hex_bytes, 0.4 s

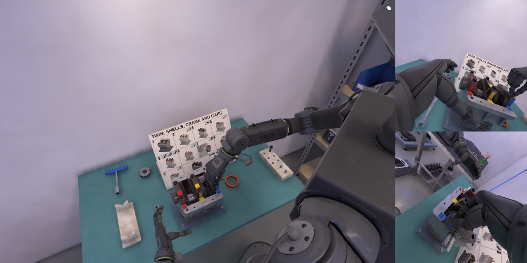R 42 748 451, 0 100 0, -85 0 -52, 4, tips 13 28 105, 13 50 106, 6 38 58, -9 35 52, -18 34 47. L -107 749 302, 51 36 78, 78 19 -59, 81, tips 12 25 95, 18 -104 95, 3 -104 96, -10 -104 93, -24 -101 75. Base. Camera 976, -3 72 70, 100 4 0

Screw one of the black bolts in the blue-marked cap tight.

800800800800800800E5979D7E77FF85781C800800800800800800800800800800800800800800800800000800800800800800800800800800800800800800800800800800800
